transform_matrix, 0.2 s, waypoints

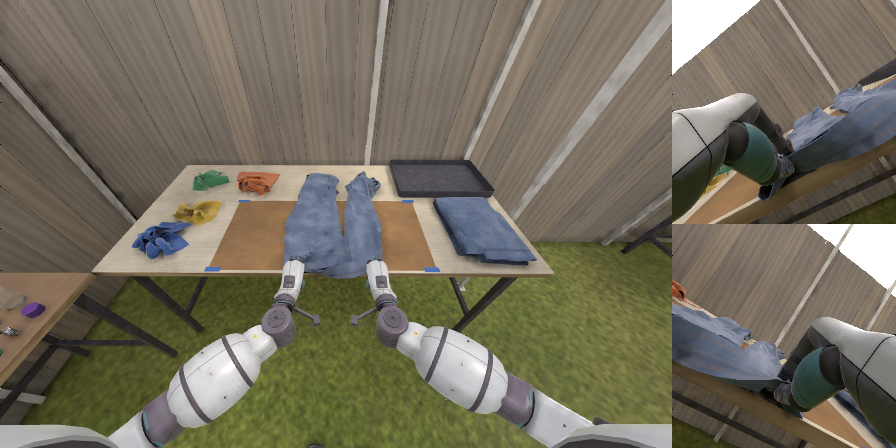R 587 -129 842, 71 0 -71, 71 0 71, 0, tips 19 44 153, 26 65 155, 5 62 153. L 588 131 843, 71 0 -71, -71 0 -71, 0, tips 21 -46 154, 33 -62 155, 5 -62 154. Base. Head 0 45. Camera 114 0 1547, 71 0 -71, 0 -100 0
right matrix: -0.003 0.706 0.708 0.587 1.000 0.001 0.003 -0.129 0.002 0.708 -0.706 0.842; gripper: 0.000; thumb: 0.019 0.044 0.153; index: 0.026 0.065 0.155; middle: 0.005 0.062 0.153
left matrix: -0.001 -0.707 0.707 0.588 -1.000 0.000 -0.001 0.131 0.001 -0.707 -0.707 0.843; gripper: 0.000; thumb: 0.021 -0.046 0.154; index: 0.033 -0.062 0.155; middle: 0.005 -0.062 0.154
base: 0.000 0.000 0.000
head: -0.001 0.785

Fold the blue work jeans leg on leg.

right matrix: -0.003 0.705 0.709 0.588 1.000 0.002 0.002 -0.129 0.000 0.709 -0.705 0.840; thumb: 0.024 0.072 0.143; index: 0.029 0.044 0.147; middle: 0.006 0.056 0.150
left matrix: 0.000 -0.708 0.706 0.589 -1.000 -0.001 -0.001 0.131 0.001 -0.706 -0.708 0.843; gripper: 0.001; thumb: 0.025 -0.074 0.143; index: 0.029 -0.043 0.147; middle: 0.006 -0.054 0.150
head: -0.001 0.784
